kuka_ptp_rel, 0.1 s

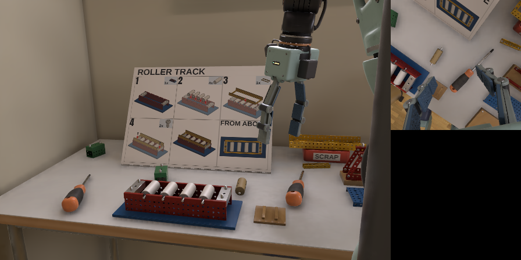R joints -31 16 -49 111 22 56 -52, 469 -55 142, 11 8 -99, 41 -91 -3, 90. Torso joints 255. Base. Camera -208 274 347, 95 -19 -26, -21 -98 -3

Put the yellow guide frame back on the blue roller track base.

PTP_REL {A1 5.63, A2 2.34, A3 1.90, A4 -3.32, A5 2.13, A6 2.33, A7 -9.24}
